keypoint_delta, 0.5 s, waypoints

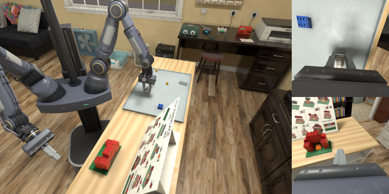R -371 637 340, 74 53 -41, -49 0 -87, 0. L 9 707 875, 0 100 0, -95 0 31, 31. Base. Camera 765, 0 66 75, 100 0 0

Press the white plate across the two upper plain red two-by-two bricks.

R500500500502500504497500496 L495475490529500491471500509 B500500500
